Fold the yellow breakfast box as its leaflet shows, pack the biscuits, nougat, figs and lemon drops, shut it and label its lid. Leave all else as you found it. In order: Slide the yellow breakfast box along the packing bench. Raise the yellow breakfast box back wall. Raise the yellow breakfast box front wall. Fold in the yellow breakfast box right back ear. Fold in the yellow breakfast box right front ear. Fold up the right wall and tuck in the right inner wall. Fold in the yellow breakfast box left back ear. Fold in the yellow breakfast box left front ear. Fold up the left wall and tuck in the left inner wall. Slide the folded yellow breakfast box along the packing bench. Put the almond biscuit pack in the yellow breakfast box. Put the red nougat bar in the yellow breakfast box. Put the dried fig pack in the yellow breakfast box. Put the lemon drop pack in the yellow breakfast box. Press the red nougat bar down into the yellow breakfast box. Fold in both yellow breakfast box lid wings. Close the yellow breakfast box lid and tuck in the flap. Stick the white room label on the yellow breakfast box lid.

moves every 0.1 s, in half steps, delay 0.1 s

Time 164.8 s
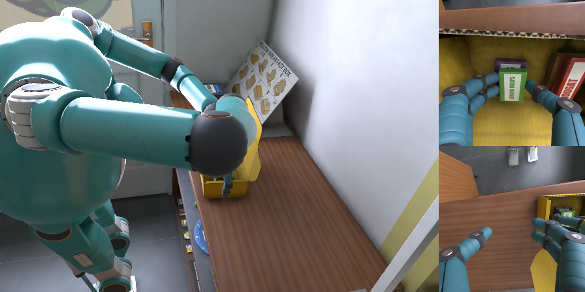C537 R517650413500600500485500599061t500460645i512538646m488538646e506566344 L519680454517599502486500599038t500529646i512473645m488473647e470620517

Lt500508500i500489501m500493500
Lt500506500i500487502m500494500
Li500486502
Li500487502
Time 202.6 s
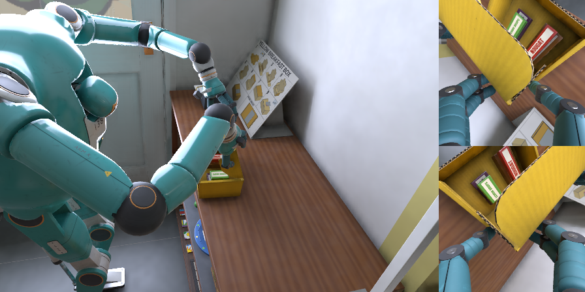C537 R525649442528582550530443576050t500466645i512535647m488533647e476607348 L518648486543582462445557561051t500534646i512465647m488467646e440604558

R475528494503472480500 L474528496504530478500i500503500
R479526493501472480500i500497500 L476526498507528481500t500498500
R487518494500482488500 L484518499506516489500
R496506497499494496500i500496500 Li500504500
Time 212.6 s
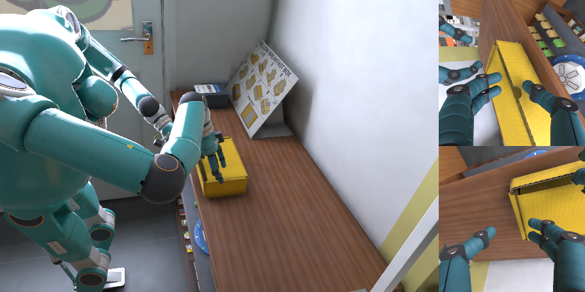C537 R516658432537593495498506600048t500467646i512532647m488533647e483603363 L495669459571553453456585529034t500526646i512475646m488475646e414643548

R526476405506512523500t500506498i500495499m500495499 L480470572497488491500e448476548
R530480404506514525500t500513497i500490498m500490498 L488470585497486491500
R530476412506512523500t500499500i500499500m500499500 L492468590498486489500
R519484444504506515500i500501501 L493466592496486489500
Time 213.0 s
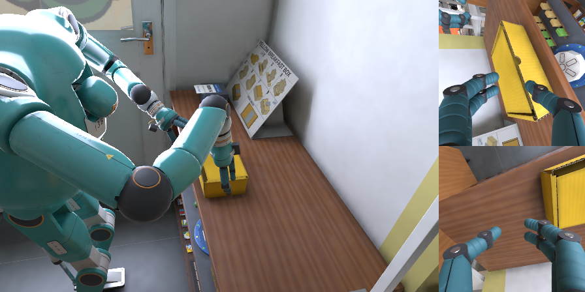C537 R522651412521598497506501600030t500478643i512525645m488525645e479596347 L491662475577548459458588524040t500529646i512472646m488472646e403637558

R505496481501502504500 L496468590496486489500
Rt500497501 L497470591498484489500
L498474587498484489500
L498484552
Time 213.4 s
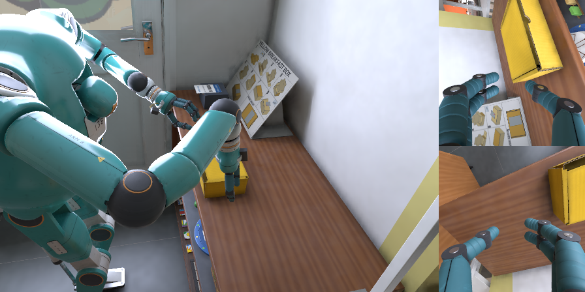C537 R523650407517598499508500600039t500471645i512527646m488527646e477594342 L490655495585541467463591517040t500529646i512472646m488472646e389629567

L499496516
hold
hold
hold
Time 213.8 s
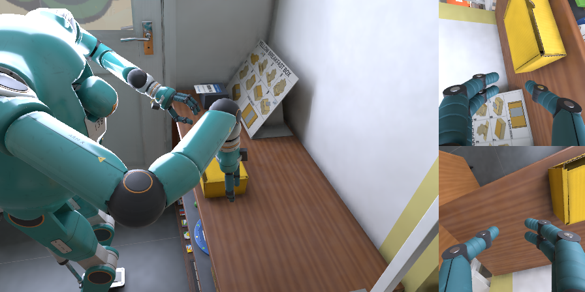C537 R523650407517598498508500600039t500471645i512527646m488527646e477594342 L490653499586539468464592516040t500529646i512472646m488472646e384626569

hold
B500499504
B498495517
L500500500 B496491535
B494487549
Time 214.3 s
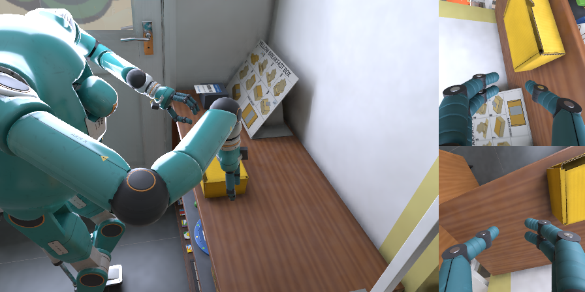C537 R524650409517598499506500600039t500471645i512527646m488527646e479594343 L489653501587539470464592515040t500529646i512472646m488472646e381627567

B493485559
B493484562
B494484560
B495486552
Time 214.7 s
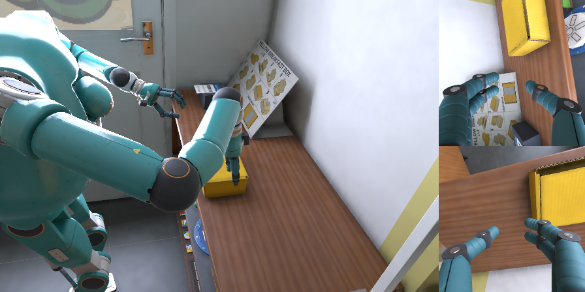C537 R525650425517598502489500599039t500471645i512527646m488527646e492594353 L475653509591539485462592509040t500529646i512472646m488472646e358627557

B496491538
B497495520
hold
hold
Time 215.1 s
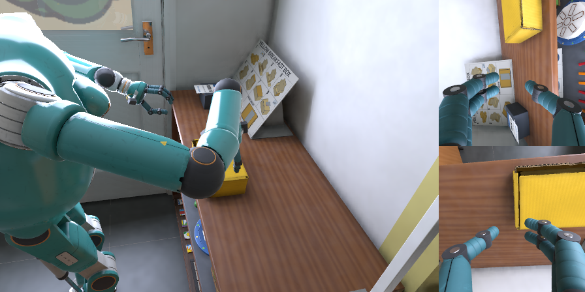C537 R525650436517598504477500597039t500471645i512527646m488527646e501594361 L465653514592539497461592504040t500529646i512472646m488472646e343627547

hold
hold
hold
L498504544500494496500
